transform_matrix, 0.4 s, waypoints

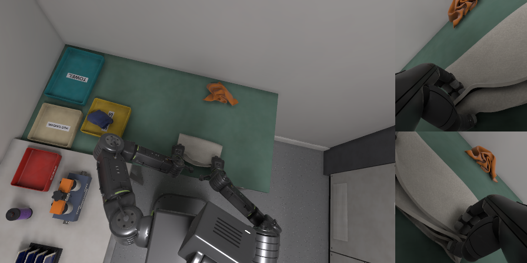R 380 -87 30, 4 0 -100, 100 0 4, 19, tips 13 24 104, 17 55 105, 4 57 105, -11 51 102, -23 53 92. L 408 93 33, 4 0 -100, -100 1 -4, 28, tips 12 -18 104, 18 -59 105, 4 -59 105, -10 -54 102, -23 -55 92. Base. Camera 156 92 1213, 31 -6 -95, 15 -98 11
right matrix: -0.002 0.999 0.036 0.380 1.000 0.002 -0.001 -0.087 -0.001 0.036 -0.999 0.030; gripper: 0.019; thumb: 0.013 0.024 0.104; index: 0.017 0.055 0.105; middle: 0.004 0.057 0.105; ring: -0.011 0.051 0.102; little: -0.023 0.053 0.092
left matrix: -0.006 -0.999 0.042 0.408 -1.000 0.006 0.001 0.093 -0.001 -0.042 -0.999 0.033; gripper: 0.028; thumb: 0.012 -0.018 0.104; index: 0.018 -0.059 0.105; middle: 0.004 -0.059 0.105; ring: -0.010 -0.054 0.102; little: -0.023 -0.055 0.092
base: 0.000 0.000 0.000

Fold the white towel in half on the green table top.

right matrix: 0.001 0.997 -0.078 0.383 1.000 -0.001 0.002 -0.086 0.001 -0.078 -0.997 0.035; thumb: 0.013 0.025 0.104; index: 0.017 0.056 0.105; middle: 0.004 0.056 0.105; little: -0.023 0.054 0.092
left matrix: -0.006 -0.980 -0.196 0.410 -1.000 0.006 -0.001 0.092 0.002 0.196 -0.981 0.040; gripper: 0.026; thumb: 0.013 -0.019 0.104; index: 0.017 -0.058 0.105; ring: -0.010 -0.053 0.102
